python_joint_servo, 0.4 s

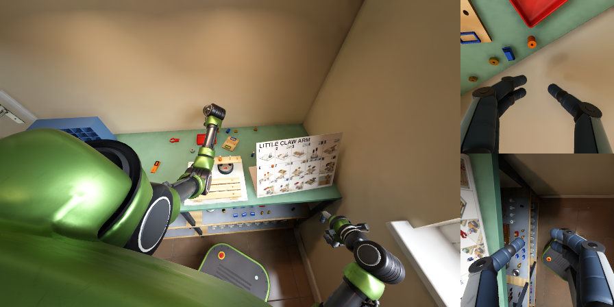R joints 17 -20 142 35 -83 129, 400 -241 904, 26 -1 -97, -75 -63 -19, 41, tips 0 -30 145, 12 28 147, -12 29 147. L joints 17 30 80 -37 -61 -97, 755 477 935, 61 10 -79, 7 98 18, 34, tips 0 26 146, 12 -25 146, -12 -25 146. Torso joints 579. Base. Camera 100 36 1577, 54 28 -79, 46 -89 0
right.servo_j([0.291, -0.351, 2.487, 0.617, -1.443, 2.251])
right.gripper.move(0.041)
right.move_thumb(0.000, -0.030, 0.145)
right.move_index(0.012, 0.028, 0.147)
right.move_middle(-0.012, 0.029, 0.147)
left.servo_j([0.298, 0.532, 1.393, -0.647, -1.068, -1.696])
left.gripper.move(0.034)
left.move_thumb(0.000, 0.026, 0.146)
left.move_index(0.012, -0.025, 0.146)
left.move_middle(-0.012, -0.025, 0.146)
torso.move(0.579)
base.move(0.000, 0.000, 0.000)

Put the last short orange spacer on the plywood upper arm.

right.gripper.move(0.042)
right.move_thumb(0.000, -0.029, 0.145)
right.move_index(0.012, 0.029, 0.147)
left.servo_j([0.295, 0.746, 0.970, -0.633, -1.229, -1.643])
left.move_middle(-0.012, -0.025, 0.147)
